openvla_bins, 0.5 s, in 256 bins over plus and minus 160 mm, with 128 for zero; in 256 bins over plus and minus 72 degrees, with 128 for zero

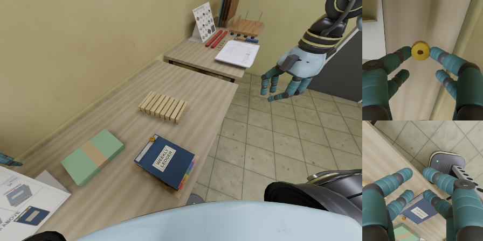R 290 -81 375, 0 60 80, 34 76 -56, 12, tips 18 -21 131, 19 8 131, -19 8 131, -19 -21 131. L -694 181 484, 0 59 81, -93 -30 22, 21, tips 19 16 131, 19 -21 133, -19 -28 131, -19 28 131. Base. Camera 568, 0 -59 -80

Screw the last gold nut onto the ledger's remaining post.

128 128 128 128 128 128 29 128 128 128 128 128 128 128 128 128 128 128 128 130 77 57 128 128 128 13 128 128 128 128 128 128 128 128 128 128 128 128 128 128 128
